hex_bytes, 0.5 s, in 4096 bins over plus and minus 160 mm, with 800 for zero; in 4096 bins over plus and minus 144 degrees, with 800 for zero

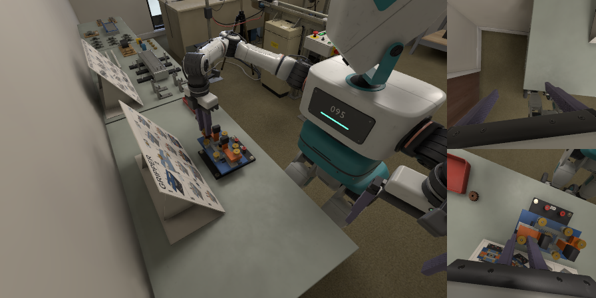R -97 540 610, 0 100 0, 67 0 -74, 28. L 303 444 153, 0 100 0, -70 0 71, 128. Base. Camera 651, -4 73 68, 100 5 0

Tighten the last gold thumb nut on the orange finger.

8008008008008007FCFFB800800800800800800000800800800
